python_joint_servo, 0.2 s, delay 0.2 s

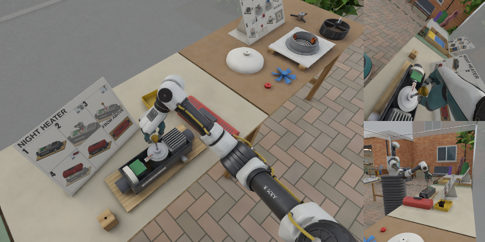R joints 43 41 77 70 -104 -55, 522 -418 207, -1 0 -100, 51 86 0, 11, tips 15 29 124, 16 64 125, 6 45 63, -10 42 56, -22 42 51. Torso joints 358. Base. Camera 239 -42 931, 25 -54 -80, -92 -40 -1
arm.servo_j([0.753, 0.707, 1.348, 1.220, -1.809, -0.964])
arm.gripper.move(0.011)
arm.move_thumb(0.015, 0.029, 0.124)
arm.move_index(0.016, 0.064, 0.125)
arm.move_middle(0.006, 0.045, 0.063)
arm.move_ring(-0.010, 0.042, 0.056)
arm.move_little(-0.022, 0.042, 0.051)
torso.move(0.358)
base.move(0.000, 0.000, 0.000)

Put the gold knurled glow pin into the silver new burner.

arm.servo_j([0.730, 0.698, 1.330, 1.207, -1.781, -0.993])
arm.gripper.move(0.000)
arm.move_thumb(0.016, 0.043, 0.120)
arm.move_index(0.018, 0.050, 0.121)
arm.move_middle(0.006, 0.044, 0.063)
arm.move_little(-0.021, 0.041, 0.052)
